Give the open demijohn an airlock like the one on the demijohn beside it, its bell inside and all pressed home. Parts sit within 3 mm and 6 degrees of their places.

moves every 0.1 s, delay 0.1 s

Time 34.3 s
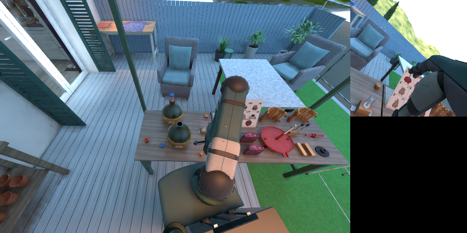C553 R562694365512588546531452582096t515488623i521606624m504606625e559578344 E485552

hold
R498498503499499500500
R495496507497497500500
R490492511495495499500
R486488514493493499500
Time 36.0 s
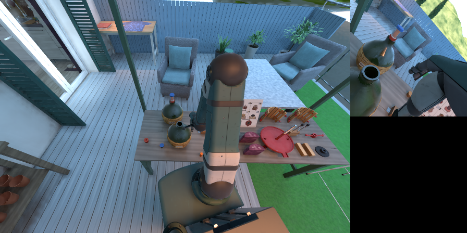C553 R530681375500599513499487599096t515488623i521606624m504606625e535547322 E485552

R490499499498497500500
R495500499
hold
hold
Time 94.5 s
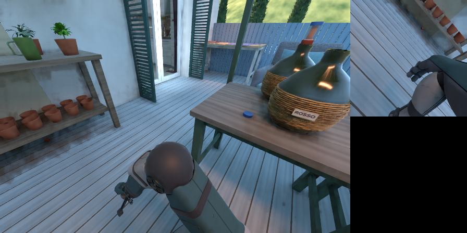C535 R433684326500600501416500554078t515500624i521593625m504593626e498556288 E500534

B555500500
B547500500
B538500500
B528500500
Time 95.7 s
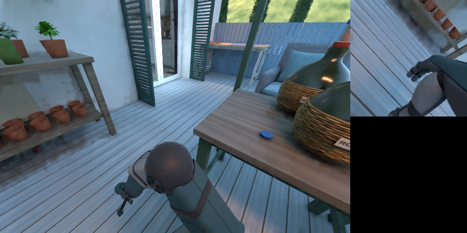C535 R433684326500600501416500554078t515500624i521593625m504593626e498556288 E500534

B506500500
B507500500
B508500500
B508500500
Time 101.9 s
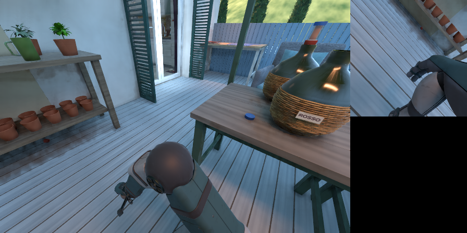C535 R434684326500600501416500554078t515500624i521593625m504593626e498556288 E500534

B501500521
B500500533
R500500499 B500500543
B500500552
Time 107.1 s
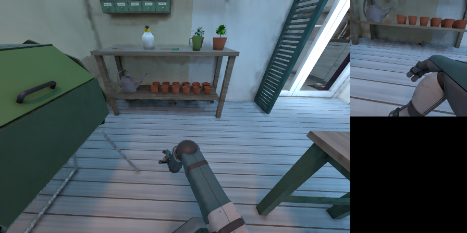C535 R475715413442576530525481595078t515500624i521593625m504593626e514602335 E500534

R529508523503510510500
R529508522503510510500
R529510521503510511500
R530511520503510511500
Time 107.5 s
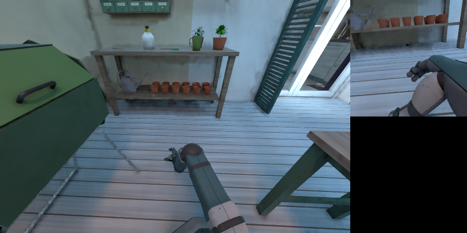C535 R486718423437565542541483589078t515500624i521593625m504593626e520611338 E500534

R531510520503510511500
R532509520504509511500
R532510520504509510500
R533511519504509510500
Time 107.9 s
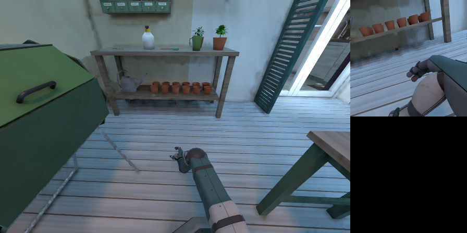C535 R498721432434553553555487582078t515500624i521593625m504593626e526622341 E500534

R534511518504509510500
R534512516504508510500
R535513515504508510500
R536514515504508509500
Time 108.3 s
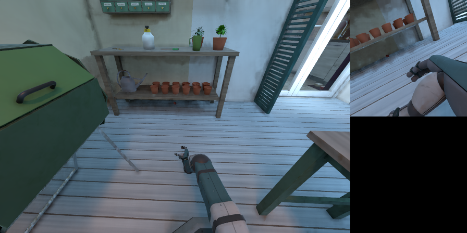C535 R512726440434538565568492573078t515500624i521593625m504593626e533633341 E500534

R537516515504508509500
R537517514503508508500
R534518511503507507500
R531515510503506506500
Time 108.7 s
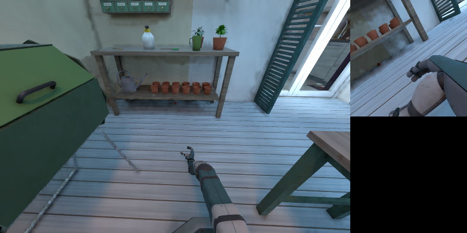C535 R527732447437527573576498565078t515500624i521593625m504593626e540649338 E500534

R525513507503505504500
R518508505502503503500
R511504502
hold
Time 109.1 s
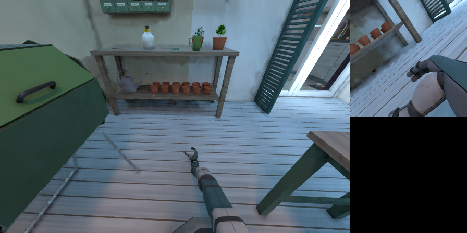C535 R535737449440521577579500561078t515500624i521593625m504593626e544663332 E500534

hold
R501500500500500500500
hold
R500500500 B505500500
B513500500
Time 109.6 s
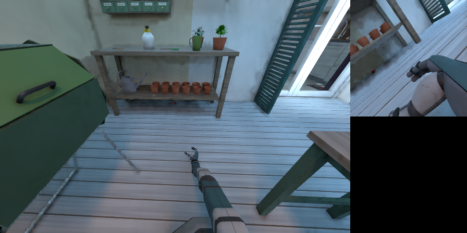C535 R536737449441521578579500561078t515500624i521593625m504593626e544664331 E500534

B523500500
B532500500
B542500500
B550500500
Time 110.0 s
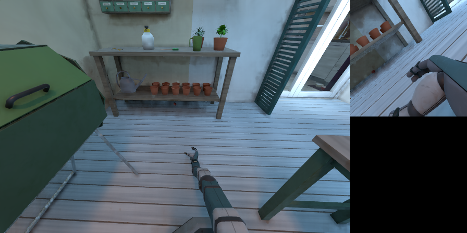C535 R536737450441521578579500561078t515500624i521593625m504593626e544664331 E500534

B557500500
B562500500
B566500500
B570500501
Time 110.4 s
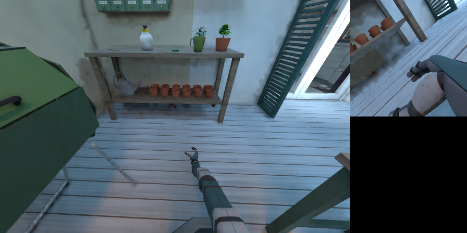C535 R536737449441521578579500561078t515500624i521593625m504593626e544664331 E500534

B572500501
B573500500
B572500500
B570500500
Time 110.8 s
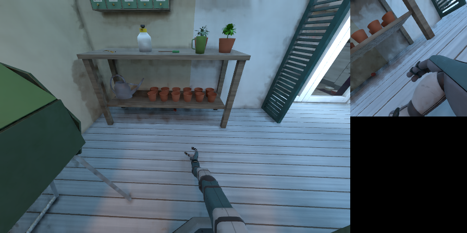C535 R536737449441521578579500561078t515500624i521593625m504593626e544664335 E500534

B567500500
B562500500
B556500500
B549500500
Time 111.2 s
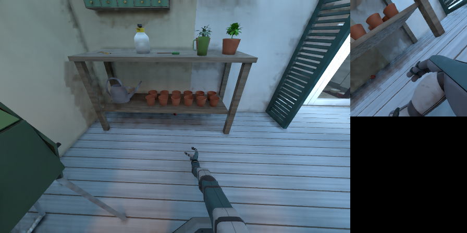C535 R536737449441521578579500561078t515500624i521593625m504593626e544664331 E500534

B541500500
B532500501
B522500501
B512500500
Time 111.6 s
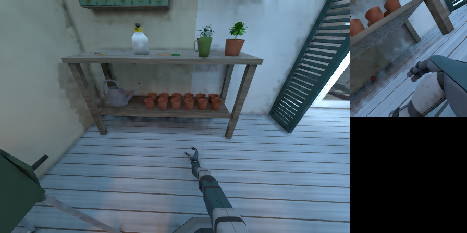C535 R536737449441521578579500561078t515500624i521593625m504593626e544664333 E500534

B508500501
B514500505
B528500511
B543501517
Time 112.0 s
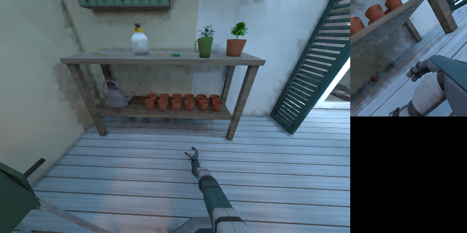C535 R536737450441521578579500561078t515500624i521593625m504593626e544664331 E500534

B553501522
R499500500 B558501523
B557501522
B551501521
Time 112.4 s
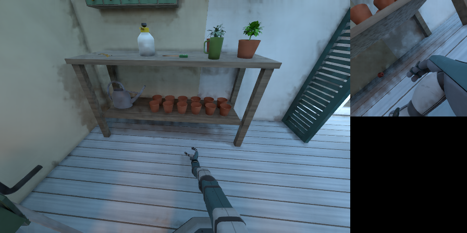C535 R536737449441521578579500561078t515500624i521593625m504593626e544664331 E500534

B541501516
R501500500 B526500510
hold
hold
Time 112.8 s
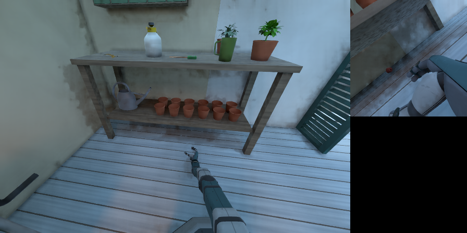C535 R536737449440521578579500561078t515500624i521593625m504593626e544664331 E500534

R500499500
hold
hold
hold
R500498501501500501500
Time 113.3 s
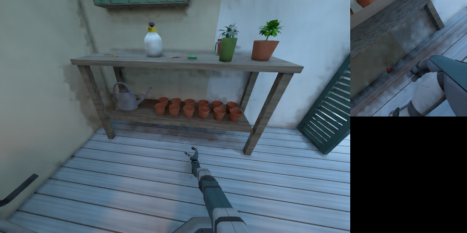C535 R536737449441521578579500561078t515500624i521593625m504593626e544664331 E500534

R501489503505500503500
R501476506511501507500
R502468506515501509500
R501475504512500507500
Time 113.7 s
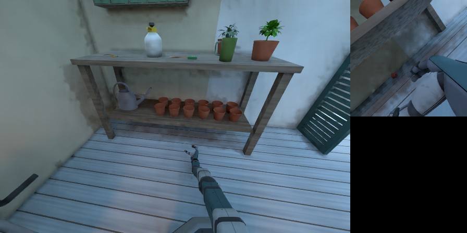C535 R536732451440512579580499560078t515500624i521593625m504593626e544666330 E500534

R501487501506500504500
hold
hold
R500501500
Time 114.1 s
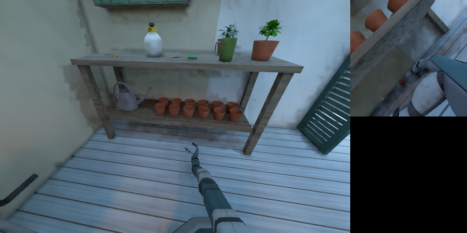C535 R536725452440499580580498560078t515500624i521593625m504593626e544668329 E500534

R500501500
R501501500
R501501500
hold
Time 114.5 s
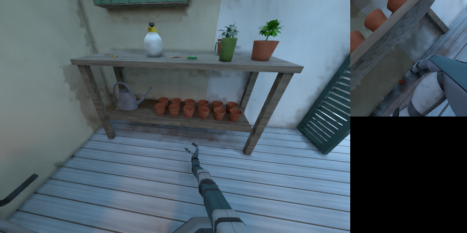C535 R537725452440499580580498560078t515500624i521593625m504593626e544669329 E500534

R500501500
hold
hold
hold
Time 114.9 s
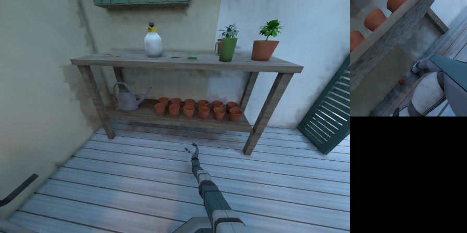C535 R537725452440499580580498560078t515500624i521593625m504593626e545670327 E500534

R508502501499501500500t500489500i500511500m500511500e503517487
R514504500499502501500t500487499i500512500m500513500e505530476
R512503499499502501500i500509498
hold
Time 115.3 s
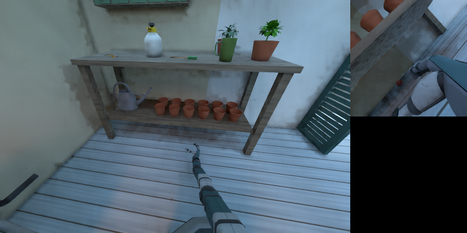C535 R540727452442500581581500558096t515490624i522604625m504604626e545676323 E500534

R502499500
hold
hold
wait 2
R500500500
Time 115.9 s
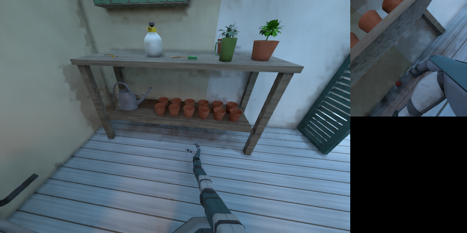C535 R541726452442500581581500558096t515488623i521601626m504606626e546679321 E500534

R500504500e500504500
R500509500e500509500
R500511500e500511500
R500506500
hold
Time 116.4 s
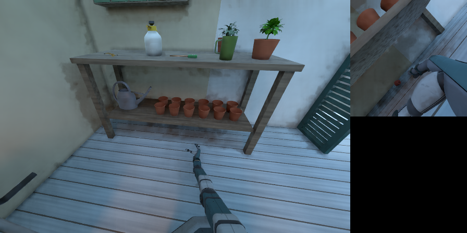C535 R541726452442500581581500558096t515488623i521601626m504606626e546679321 E500534

hold
hold
R499506501497500498500
R498513501494500496500
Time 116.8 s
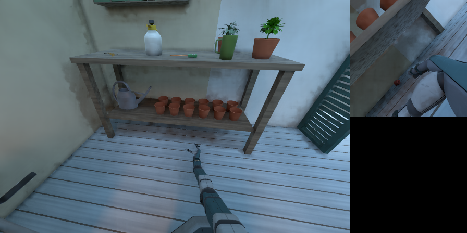C535 R541727452442500581581500558096t515488623i521601626m504606626e546678321 E500534

R497516501493499495500e500481516
R497516500492499494500e500482515
R498515499492499494500
R498515498492499494500
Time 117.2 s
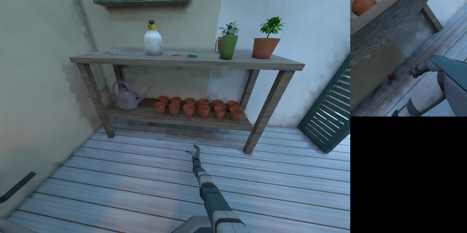C535 R540734452442513580581500559096t515488623i521601626m504606626e546673326 E500534

R498515498492499494500
R497514498492499495500
R497514499493499495500
R497514498493498494500
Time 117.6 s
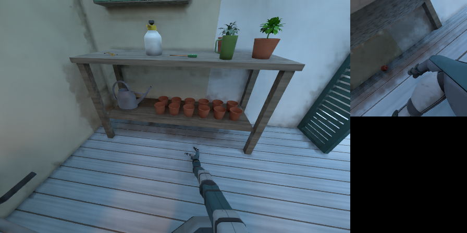C535 R539740451442526577580500560096t515488623i521601626m504606626e546670328 E500534

R498515497492498494500
R498513497493498495500
R499510497495499497500
hold
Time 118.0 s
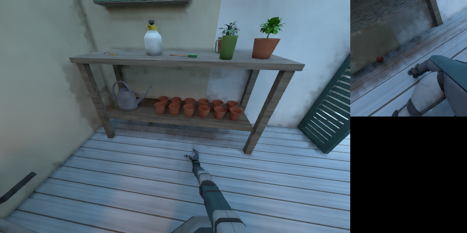C535 R538746450443537573579500562096t515488623i521601626m504606626e545670327 E500534

hold
hold
Ri500502499m500505499
Ri501502499
Rm500505499
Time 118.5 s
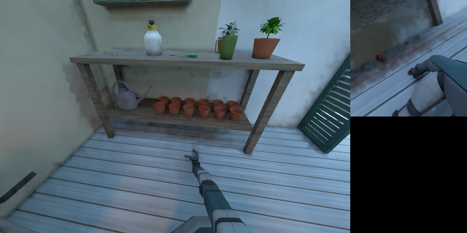C535 R538747449443539572578500562096t515488623i521601626m504607626e545670328 E500534

Ri500502499m500505498
Rm500505498
Ri500502499m500505498
Ri500502499m500505498
